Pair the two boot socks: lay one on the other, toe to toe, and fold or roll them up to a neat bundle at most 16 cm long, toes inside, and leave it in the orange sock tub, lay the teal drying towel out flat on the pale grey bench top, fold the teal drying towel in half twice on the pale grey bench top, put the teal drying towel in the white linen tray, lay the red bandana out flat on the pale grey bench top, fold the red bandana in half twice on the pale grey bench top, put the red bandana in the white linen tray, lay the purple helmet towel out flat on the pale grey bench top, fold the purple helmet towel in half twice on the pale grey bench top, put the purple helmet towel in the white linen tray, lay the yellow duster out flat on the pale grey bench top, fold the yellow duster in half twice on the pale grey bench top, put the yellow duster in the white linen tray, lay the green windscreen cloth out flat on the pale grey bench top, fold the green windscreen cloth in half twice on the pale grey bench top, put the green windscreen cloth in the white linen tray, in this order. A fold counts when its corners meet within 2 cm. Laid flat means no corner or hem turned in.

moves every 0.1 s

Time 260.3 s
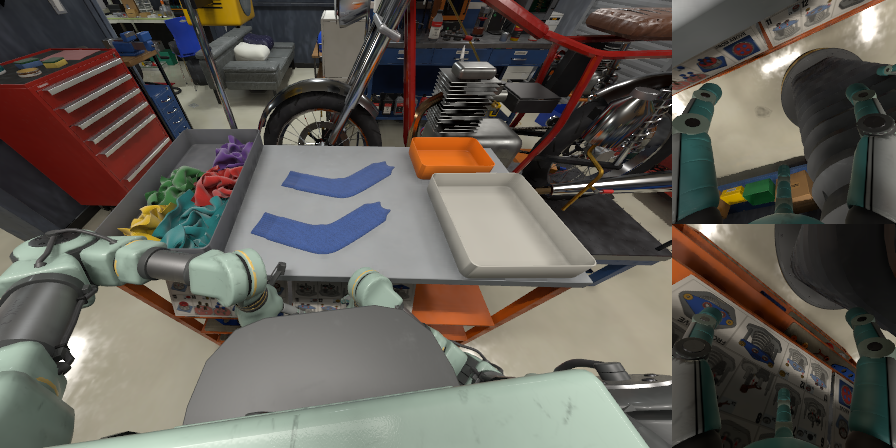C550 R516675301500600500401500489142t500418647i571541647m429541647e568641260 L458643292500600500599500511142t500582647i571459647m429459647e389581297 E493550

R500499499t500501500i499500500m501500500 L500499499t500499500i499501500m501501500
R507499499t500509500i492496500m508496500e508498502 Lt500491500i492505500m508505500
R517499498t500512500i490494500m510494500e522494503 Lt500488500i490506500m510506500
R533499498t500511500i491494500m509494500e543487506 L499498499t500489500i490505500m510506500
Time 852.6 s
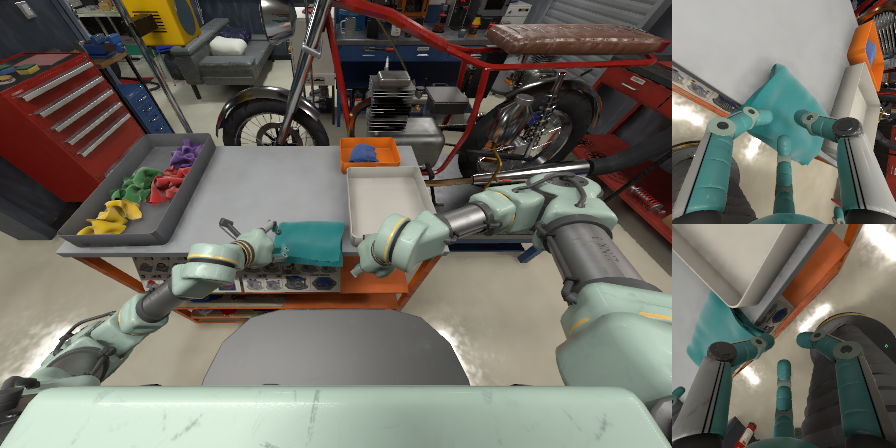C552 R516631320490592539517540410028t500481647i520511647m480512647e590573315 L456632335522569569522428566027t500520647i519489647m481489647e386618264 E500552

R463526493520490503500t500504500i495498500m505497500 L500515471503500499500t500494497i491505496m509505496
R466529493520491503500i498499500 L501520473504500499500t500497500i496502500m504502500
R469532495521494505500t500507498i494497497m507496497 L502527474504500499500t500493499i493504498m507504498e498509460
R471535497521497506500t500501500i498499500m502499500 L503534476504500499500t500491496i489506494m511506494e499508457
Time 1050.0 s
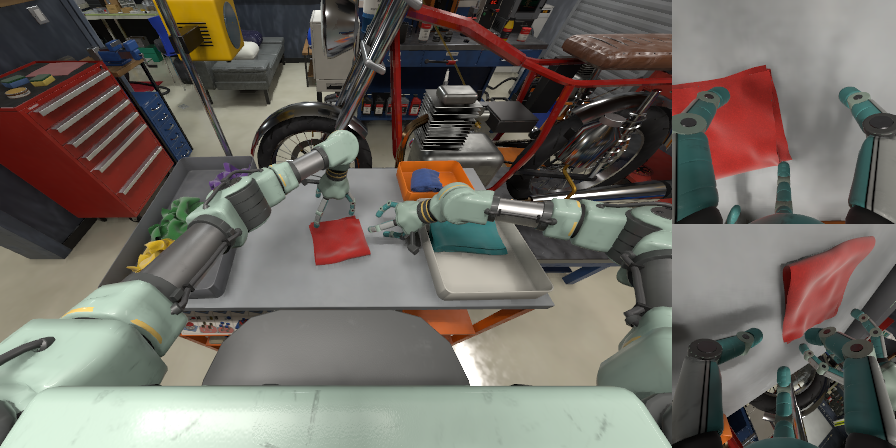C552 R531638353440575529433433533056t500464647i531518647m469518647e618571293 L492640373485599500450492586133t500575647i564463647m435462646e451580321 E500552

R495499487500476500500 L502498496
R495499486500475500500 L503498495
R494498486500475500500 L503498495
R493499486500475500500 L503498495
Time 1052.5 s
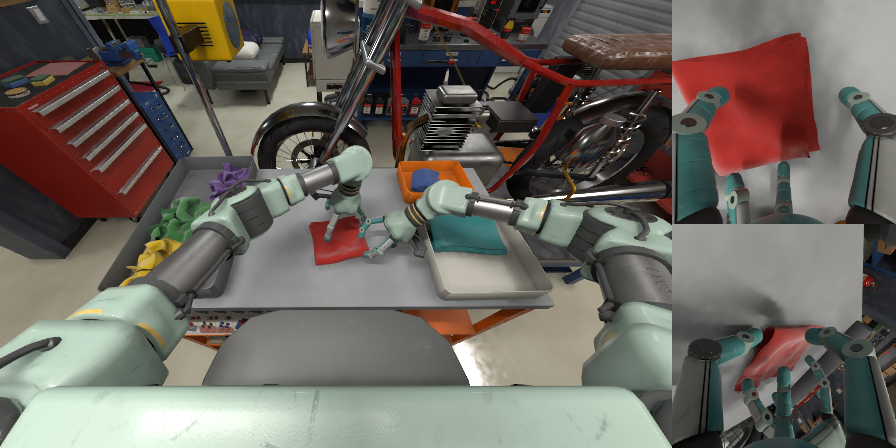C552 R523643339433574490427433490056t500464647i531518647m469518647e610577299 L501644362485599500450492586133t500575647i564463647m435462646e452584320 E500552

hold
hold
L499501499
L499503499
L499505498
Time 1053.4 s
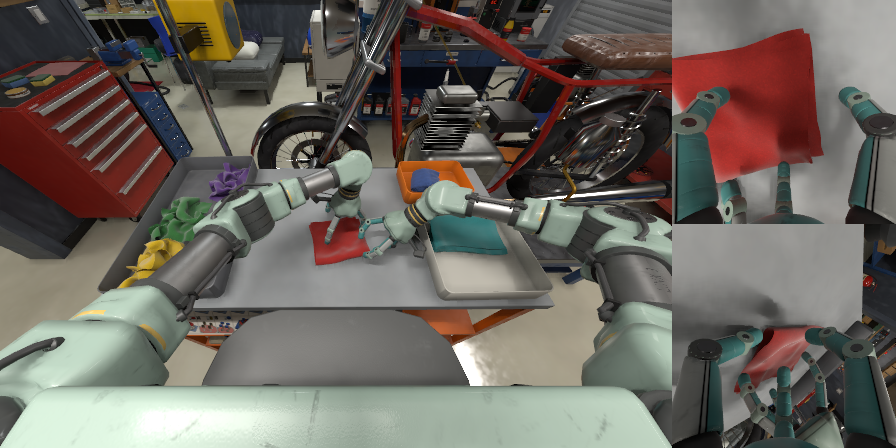C552 R522643339433574490427433490056t500464647i531518647m469518647e610577299 L501647362485599500450492586133t500575647i564463647m435462646e453586319 E500552

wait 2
R497498499 Lm500501501
R496498498
R493498499
R491499499
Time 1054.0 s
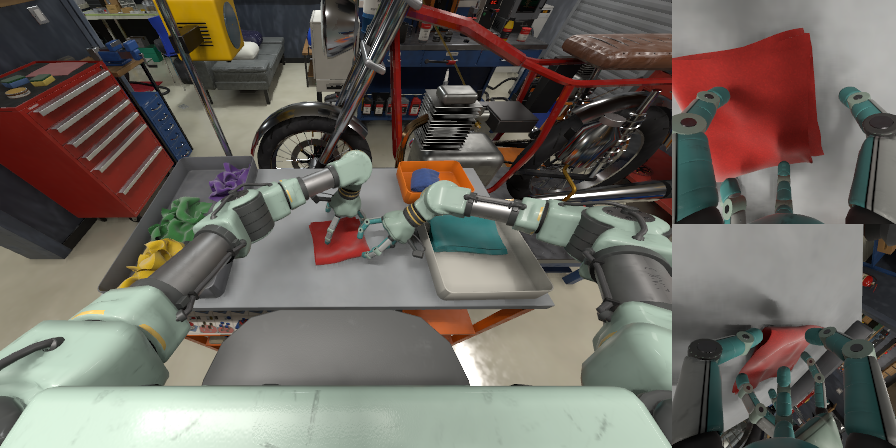C552 R521643339433574490427433490056t500464647i531518647m469518647e610577300 L501647362485599500450492586133t500575647i564463647m435463647e452586319 E500552

R490499500
R490499501
R490499501
R489498501
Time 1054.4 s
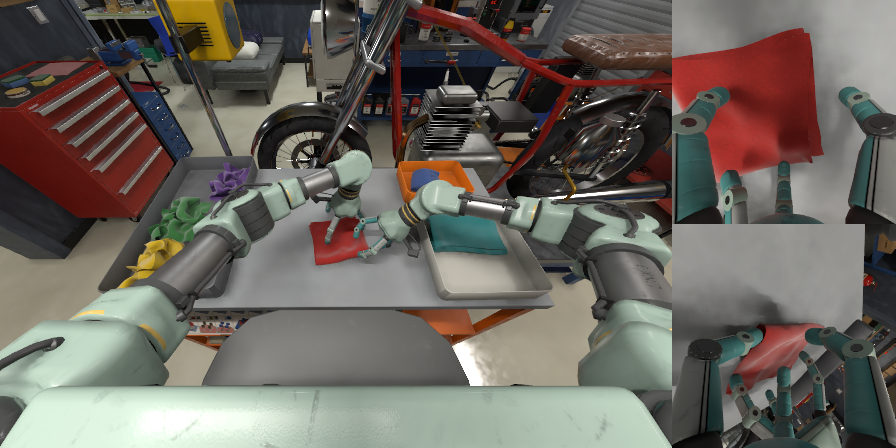C552 R518643340433574490427433490056t500464647i531518647m469518647e608577301 L501647362485599500450492586133t500575647i564463647m435463647e452586319 E500552

R489498501
R490499502
R492499502
R493499501
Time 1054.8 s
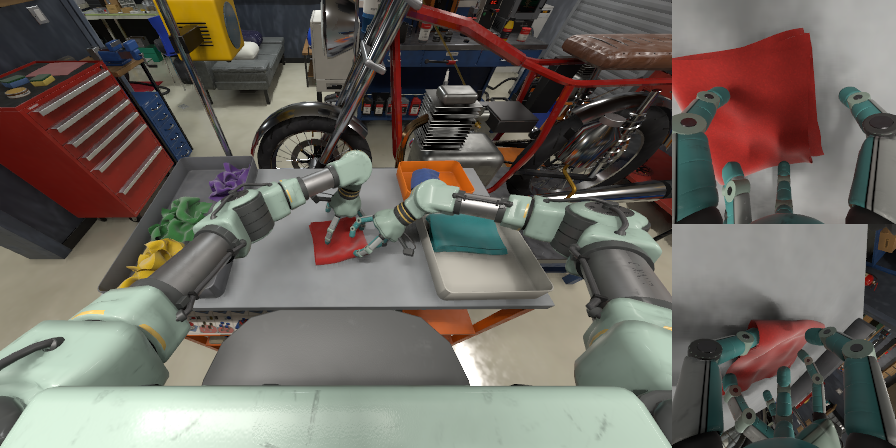C552 R516643341434574490427433490056t500464647i531518647m469518647e606578303 L501647362485599500450492586133t500575647i564463647m435463647e452586319 E500552

hold
hold
Lm500500499
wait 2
R497498500
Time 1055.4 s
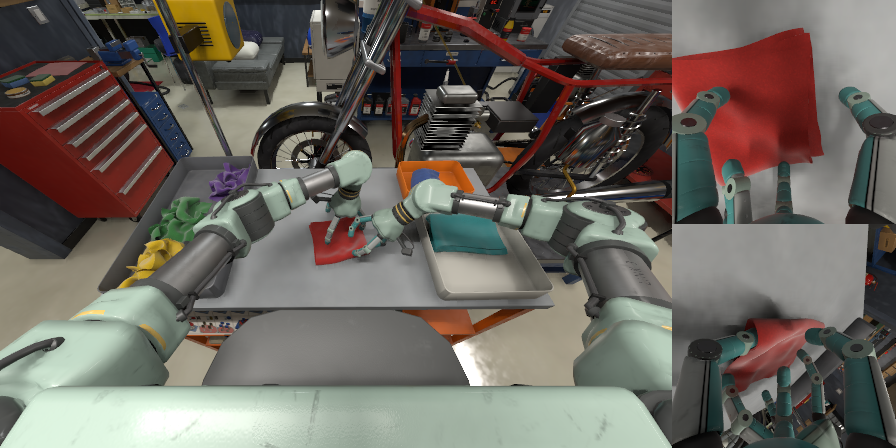C552 R515643341433574490427433490056t500464647i531518647m469518647e605578303 L501647362485599500450492586133t500575647i564463647m435463646e452586319 E500552

R496499501
R495500502
R497502501 Lm500500501
R498503500
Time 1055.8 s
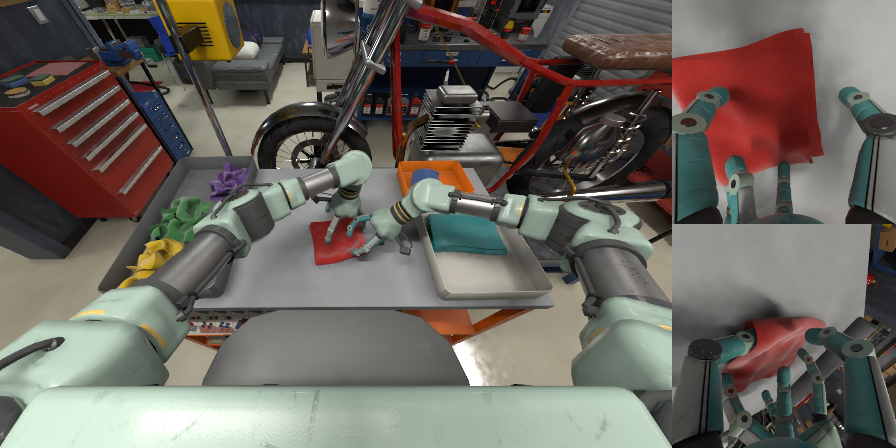C552 R514644341433574490427433490056t500464647i531518647m469518647e604578304 L501647362485599500450492586133t500575647i564463647m435463646e453586319 E500552

Lm500501501
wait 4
Rt500498500
hold
hold
Rt500498501 L498499500
L498499501
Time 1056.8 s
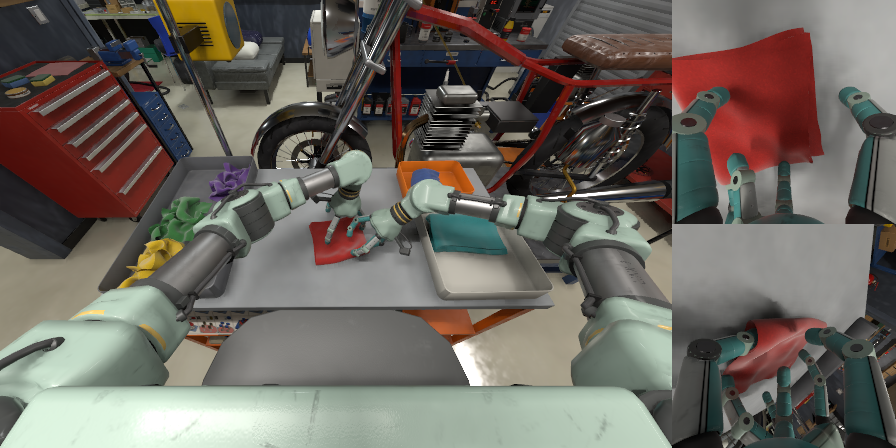C552 R514644342434574490427433490056t500465646i531518647m469518647e604579304 L501647362485599500450492586133t500575647i564463647m435463647e452586319 E500552

L497499504
Rt500497501 L497499505
L496499507
L496499507
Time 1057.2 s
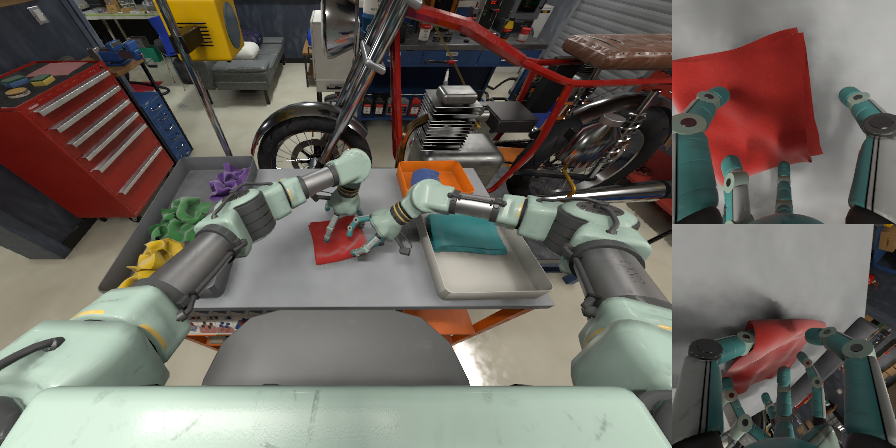C552 R514644342434574490427433490056t500465647i531518647m469518647e604579304 L500647364485599500450492587133t500575647i564463647m435463647e453585319 E500552

L496499508
L497499508
L497499507
L497499505m500501500
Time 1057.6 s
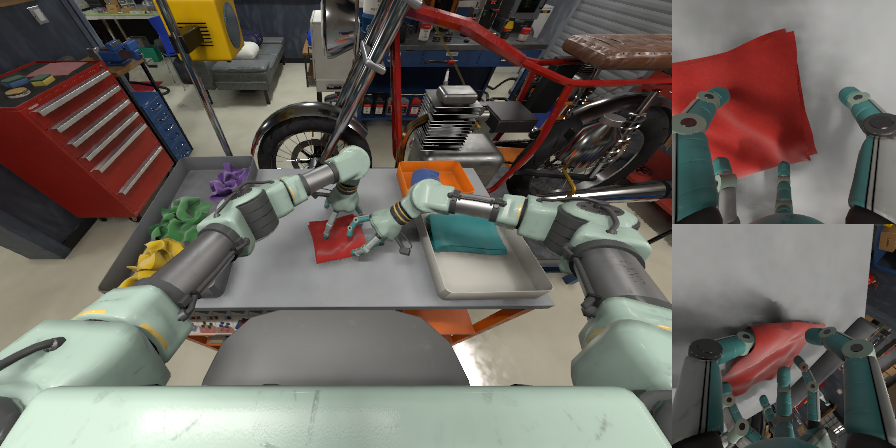C552 R514644342434574490427433490056t500464647i531518647m469518647e604578304 L500647367485599500450492587133t500575647i564463647m435462647e455584320 E500552

hold
hold
Rt500496500 Lm501501500
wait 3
R500498498t500497501
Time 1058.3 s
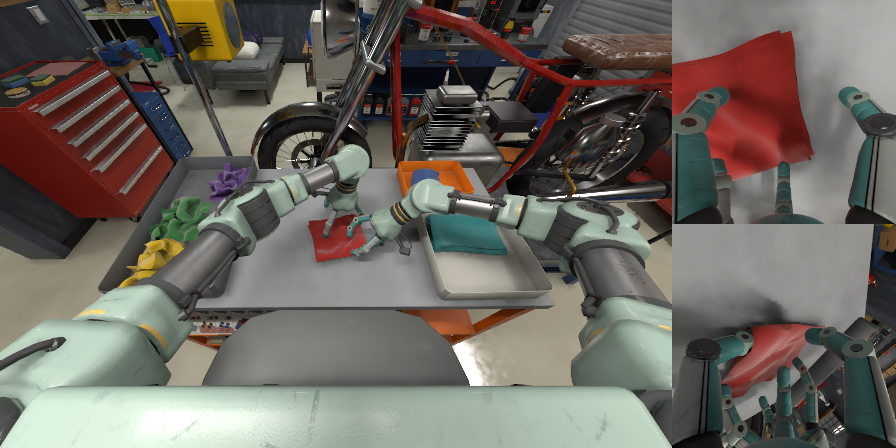C552 R514644342434574490427433490056t500464646i531518647m469518647e604579304 L499647368485599500450492586133t500574647i564463647m435462646e455584319 E500552

R501496498
R504496498
R508497497 Lm501502500
R510499497t500499501
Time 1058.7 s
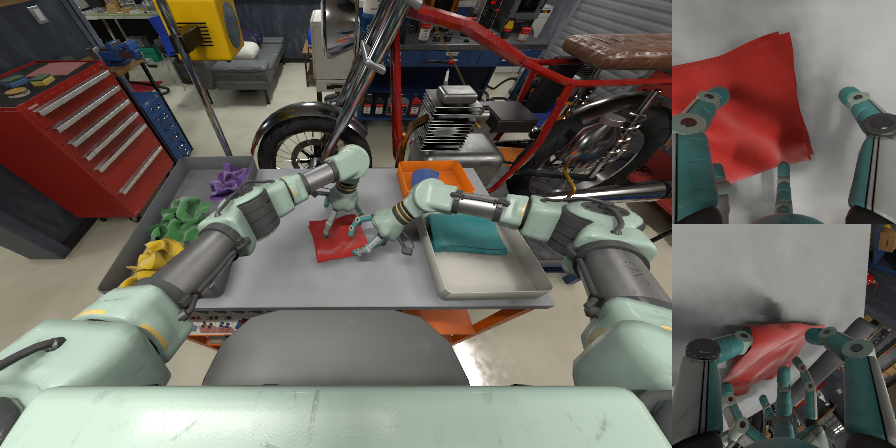C552 R515643341433574490427433490058t500462647i531518647m469518647e605578303 L499647367485599500450492586133t500574647i564463647m435462646e455584319 E500552

R511499496
R511499497
R512498497t500499500
R512497497t500500499 Lm500501501
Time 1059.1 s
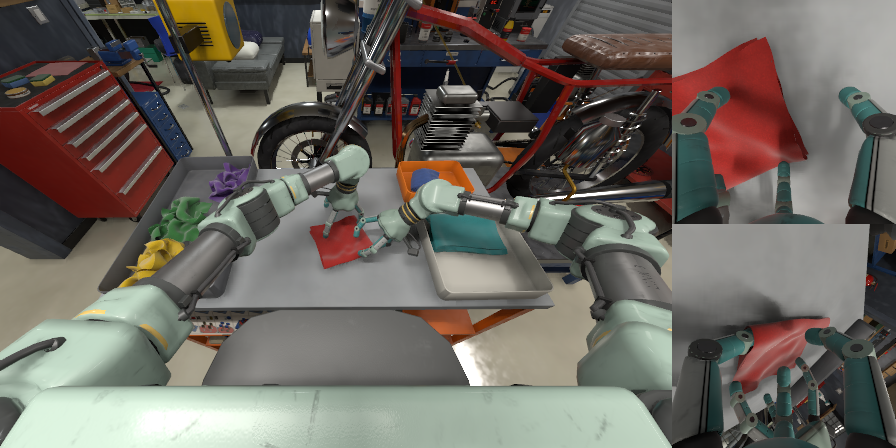C552 R520644341434574490427433490057t500462647i531518647m469518647e608578301 L499647367485599500450492587132t500574647i564463647m436463646e455584319 E500552

R511496497
R509496497t500501500
R507496498 Lm500502501
R504497498
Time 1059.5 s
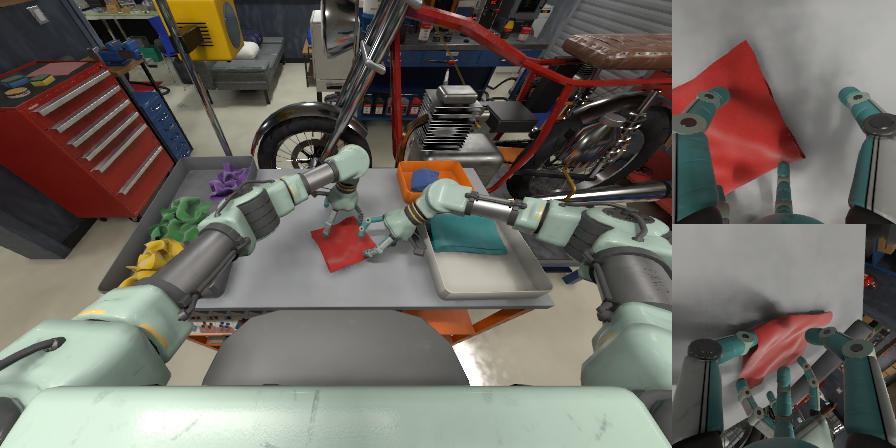C552 R523643340433574490427433490056t500463647i531518647m469518647e610577299 L499647367485599500451492587133t500574647i564463647m435462647e455584319 E500552

hold
Lm501503501
Rt500500499
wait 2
R498495498 Lm501504501
R496492498t500501500e498494504
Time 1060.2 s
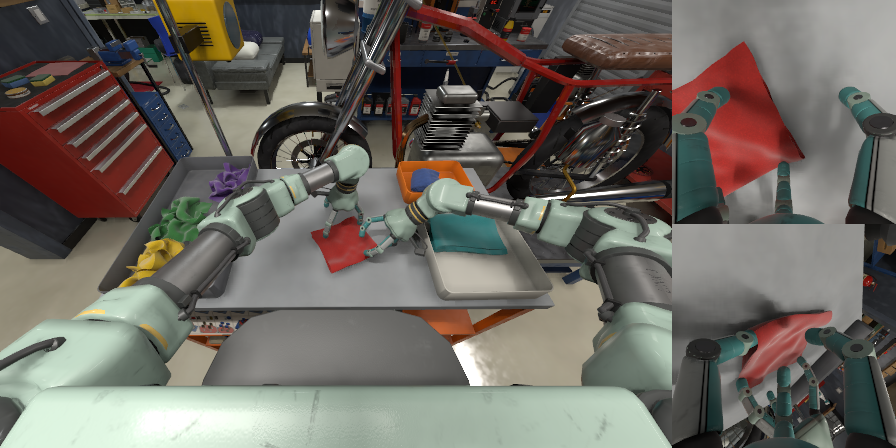C552 R523642340433574490427433490056t500464646i531518647m469518647e610577299 L499647367485599500451492587133t500574647i564463647m435462647e455584319 E500552

R492488497
R488486497 Lm502504500
R484489498
R482493499
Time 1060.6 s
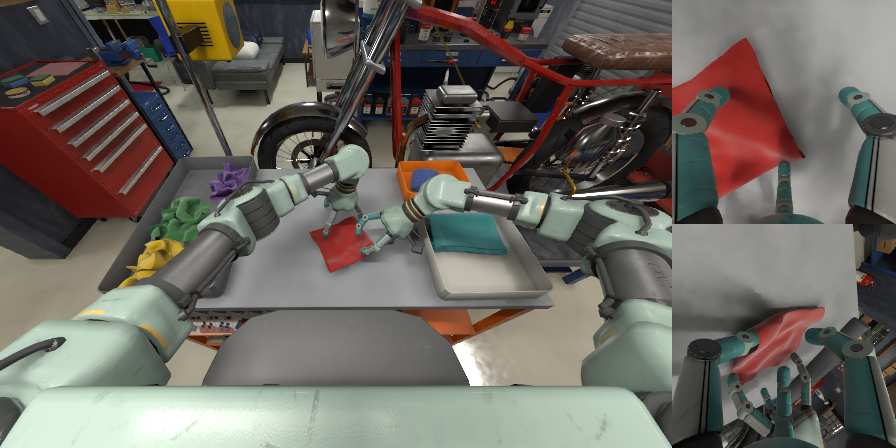C552 R519639340433574490427433490056t500464646i531518647m469518647e609575301 L499647367485599500451492587132t500574647i564463647m436464647e455584319 E500552

R483497500
R486499500
R491499500
Lm500500501
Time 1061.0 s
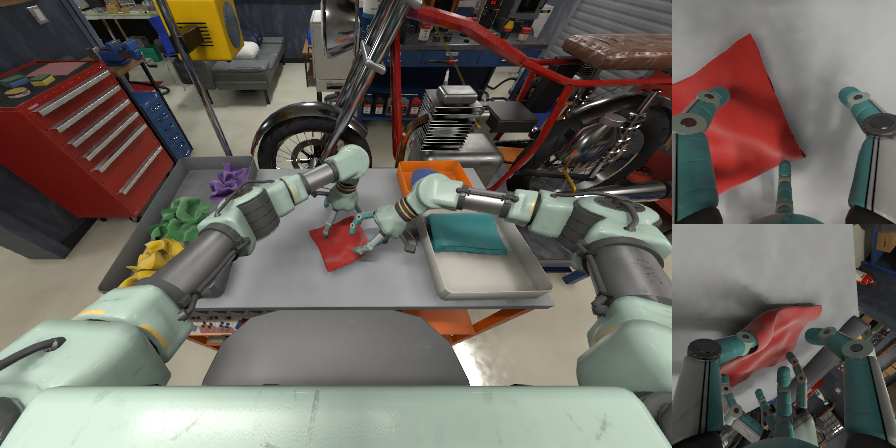C552 R516639340433574490427433490056t500464646i531518647m469518647e607575303 L499647367485599500450492586132t500574647i564463647m436465647e455584319 E500552

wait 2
R499500499 Lm499499500
R500502499
R501505500 Lm499499499
R502507501 Lm499499499
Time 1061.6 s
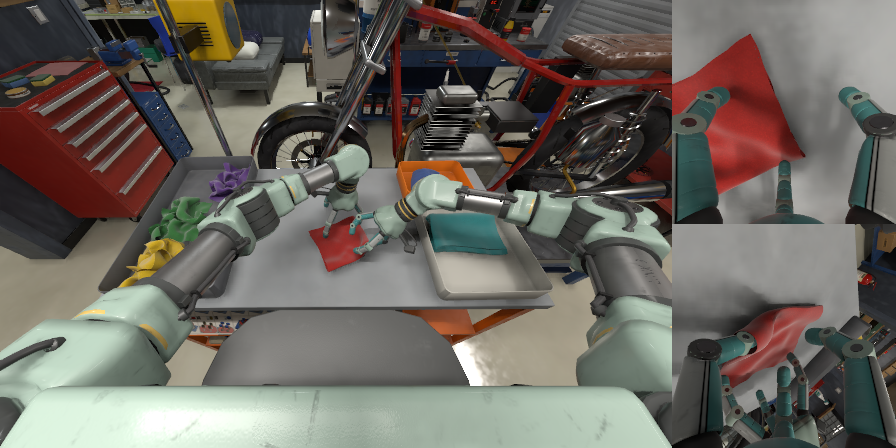C552 R516639340433574490427433490056t500464646i531518647m469518647e607575303 L499647368485599500450492586132t500574647i564463647m436464647e455584319 E500552

R501508503 Lm499499499
R500508504
R499507505 Lm499499500
R499506506 Lm500499500
